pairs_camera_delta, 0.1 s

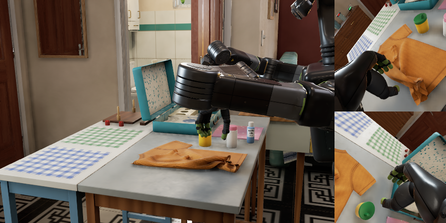R 97 -37 1482, 1 98 21, -90 -8 42, 51, tips 15 14 124, 21 80 125, 4 80 125, -13 81 122, -28 83 109. L 157 73 1221, 2 98 22, 74 13 -66, 47, tips 15 -16 124, 21 -78 126, 4 -78 125, -13 -78 122, -28 -80 109. Base. Camera 460, -2 -98 -22

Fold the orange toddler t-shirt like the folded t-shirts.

R: position x=+5 y=+4 z=-20 rotation rx=-0.1 ry=-3.7 rz=-0.8 grip=-6 thumb thumb_x=+0 thumb_y=+3 thumb_z=+0 index index_x=-1 index_y=-2 index_z=+0 middle middle_x=+0 middle_y=-2 middle_z=+0 ring ring_x=+0 ring_y=-1 ring_z=+0 little little_x=+0 little_y=-1 little_z=+0 | L: position x=+3 y=+1 z=-3 rotation rx=+0.0 ry=+2.8 rz=+0.6 grip=-6 thumb thumb_x=+0 thumb_y=-4 thumb_z=+0 index index_x=+0 index_y=+3 index_z=+0 middle middle_x=+0 middle_y=+1 middle_z=+0 ring ring_x=+0 ring_y=+1 ring_z=+0 little little_x=+0 little_y=+2 little_z=+0 | base forward=+0 left=+0 turn_left=+0.0
